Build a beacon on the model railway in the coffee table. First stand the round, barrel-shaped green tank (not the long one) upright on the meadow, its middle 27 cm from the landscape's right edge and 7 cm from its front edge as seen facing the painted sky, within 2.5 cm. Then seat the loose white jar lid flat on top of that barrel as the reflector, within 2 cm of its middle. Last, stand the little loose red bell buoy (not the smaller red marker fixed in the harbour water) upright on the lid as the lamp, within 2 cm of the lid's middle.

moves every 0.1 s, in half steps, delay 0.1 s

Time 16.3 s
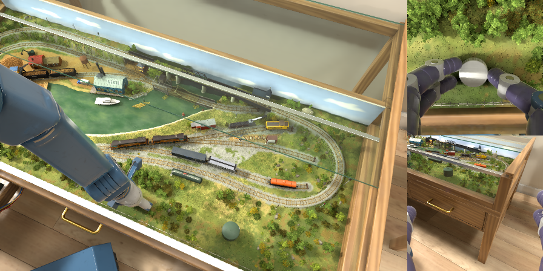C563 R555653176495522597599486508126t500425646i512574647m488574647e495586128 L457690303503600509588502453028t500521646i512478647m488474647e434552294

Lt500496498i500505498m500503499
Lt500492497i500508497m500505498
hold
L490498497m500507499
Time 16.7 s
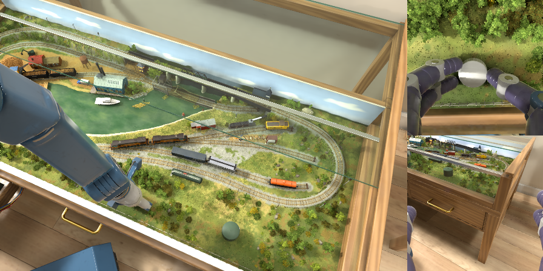C563 R555653176495522597599486508126t500425646i512574647m488574647e495586128 L457690303503600509588501453027t500520645i512479647m488474646e434552294

L490482497t500493498i500509498
L490462497m500504499
L488446498i500510497
L488446498
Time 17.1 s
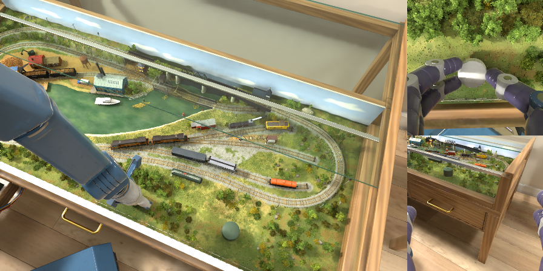C563 R555653176495522597599486508126t500425646i512574647m488574647e495586128 L458684303504599509588501453024t500520645i512479647m488478646e430546293

L487458500
L489474501
L489488501
L489498501
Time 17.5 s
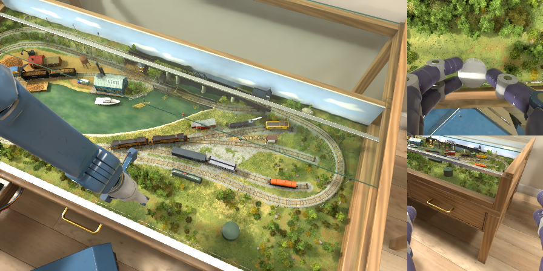C563 R555653176495522597599486508126t500425646i512574647m488574647e495586128 L458676302504600509588500453024t500520645i512479647m488478646e425541293

hold
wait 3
L492502504
hold
L492502501
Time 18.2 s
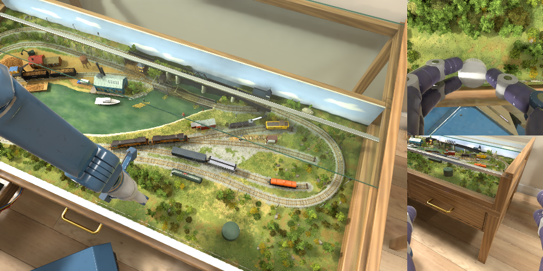C563 R555653176495522597599486508126t500425646i512574647m488574647e495586128 L458676303504600509588500453024t500520645i512479647m488478646e425541293

L490502499501500498500
hold
L492502501
L498500499506506500500
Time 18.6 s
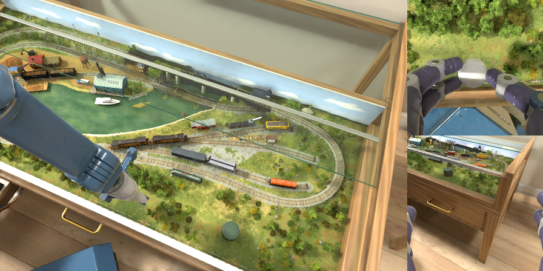C563 R555653176495522597599486508126t500425646i512574647m488574647e495586128 L458676302505599509588500453024t500520645i512479647m488478646e426541292

L508500494511514496500
L524496486506512487500
L538494480495508478500
L542494481486502473500
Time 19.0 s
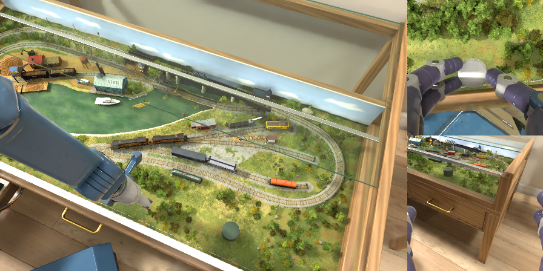C563 R556653176495522597599486508126t500425646i512574647m488574647e495586128 L463675300511599512585497447024t500520645i512479647m488478646e429540286

L545496480482500472500
L552496476479500472500
L561496470478502471500
L567494470475506474500
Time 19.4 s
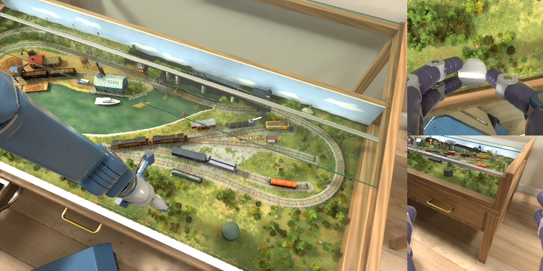C563 R555653176495522597599486508126t500425646i512574647m488574647e495586128 L477673296530595500582474448024t500520645i512479647m488478646e429541288

L564496473476510482500
L564496473478512489500
L568496471484518497500
L575496469494526508500
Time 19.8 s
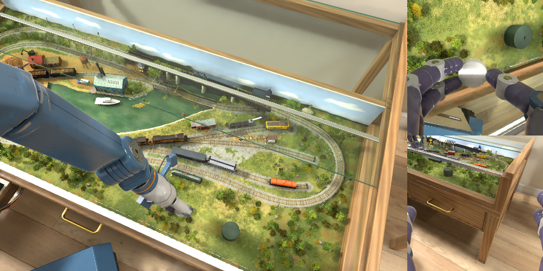C563 R555653176495522597599486508126t500425646i512574647m488574647e495586128 L493671291539590482574457448024t500520645i512479647m488478646e433546287

L568498471507528516500
L559500474517528520500
L551500477521524518500
L545500478526520516500
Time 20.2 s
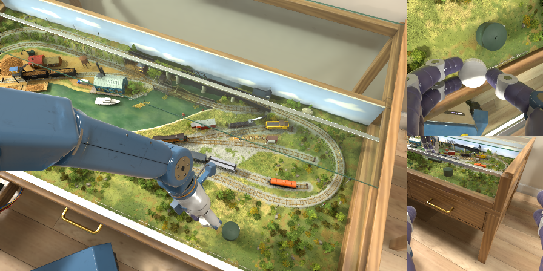C563 R555653176495522597599486508126t500425646i512574647m488574647e495586128 L507671285524595482567470432024t500520645i512479647m488478646e443552274

L544504479530514514500
L539508481532512514500
L533518486528508510500
L526532491519504505500
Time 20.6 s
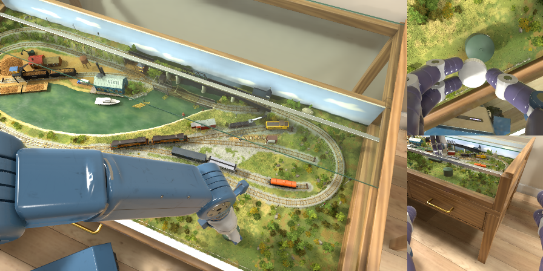C563 R555653176495522597599486508126t500425646i512574647m488574647e495586128 L516673282512599501561493421024t500520645i512479647m488478646e449560263

L517536496509502502500
L507530501
L502522501
L497518500
